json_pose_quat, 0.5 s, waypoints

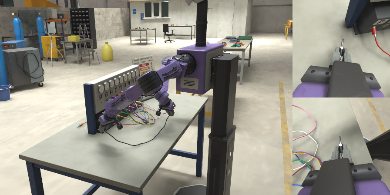R 243 -5 79, 1 -64 -77, -100 0 -1, 14. L 469 436 86, 57 -15 -81, -24 -97 0, 14. Base. Camera -510 1496 729, 51 -80 -30, -85 -53 -2
{"right": {"position": [0.243, -0.005, 0.079], "rotation": [0.238, 0.662, -0.667, 0.245], "gripper": 0.014}, "left": {"position": [0.469, 0.436, 0.086], "rotation": [0.040, 0.943, -0.116, 0.308], "gripper": 0.014}, "base": [0.000, 0.000, 0.000]}

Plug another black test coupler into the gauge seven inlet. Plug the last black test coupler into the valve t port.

{"right": {"position": [0.375, -0.077, 0.188], "rotation": [0.122, 0.825, -0.449, 0.322], "gripper": 0.000}, "left": {"position": [0.446, 0.350, 0.230], "rotation": [0.010, 0.987, -0.058, 0.148], "gripper": 0.000}}
